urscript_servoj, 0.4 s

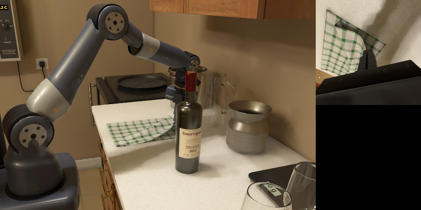R joints -16 47 64 8 74 -32, 564 176 63, -11 10 -99, 71 -69 -15, 2. Torso joints 518. Camera 171 -780 480, 29 90 -33, 95 -31 1
servoj([-0.2836, 0.8231, 1.1125, 0.1310, 1.2873, -0.5637])
rq_move(250)
set_torso([0.518])

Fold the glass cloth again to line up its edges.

servoj([-0.2676, 0.8802, 1.1339, 0.1269, 1.2049, -0.5777])
rq_move(255)
